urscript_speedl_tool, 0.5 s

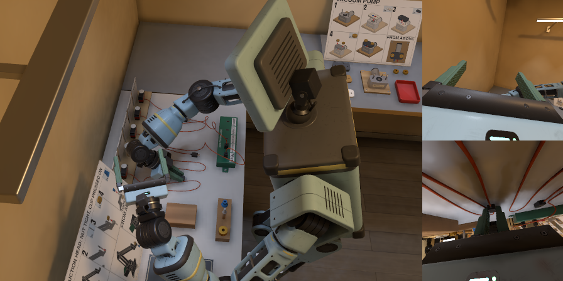R -72 1443 931, 71 70 -5, 6 0 100, 15. L -164 995 701, -25 -34 91, 96 6 28, 110. Base. Camera 1462, 3 79 61, 100 -3 0

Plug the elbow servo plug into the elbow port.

speedl(in_tool([-0.032, 0.021, -0.033, 0.00, 0.00, 0.00]), a=5) # right
rq_move(255) # right
speedl(in_tool([0.000, 0.000, 0.000, 0.00, 0.00, 0.00]), a=5) # left
rq_move(0) # left
set_base([0.000, 0.000, 0.000])
